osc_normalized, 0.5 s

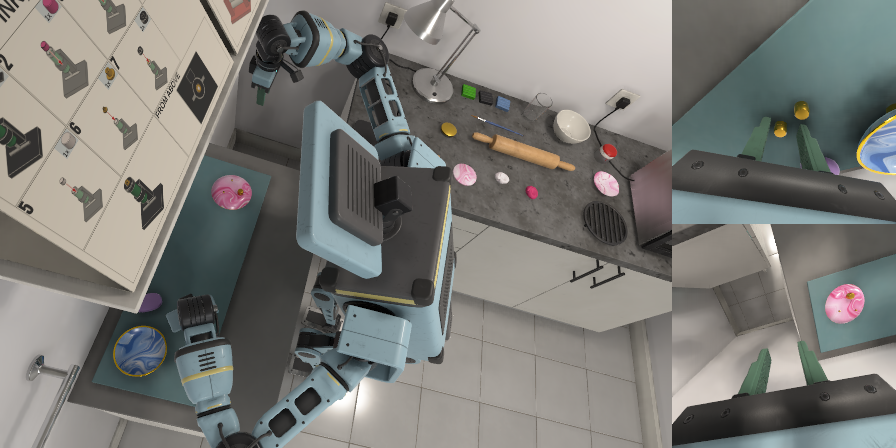R 499 -337 255, 0 0 -100, 0 100 0, 38. L 476 247 29, 18 -19 -97, 71 71 0, 38. Camera 313 527 1250, -10 -48 -87, -94 -25 24

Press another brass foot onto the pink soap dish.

[0.000, 0.000, 0.000, 0.000, 0.000, 0.000, 0.30, -0.001, 0.000, 0.005, 0.000, 0.000, 0.000, 1.00]
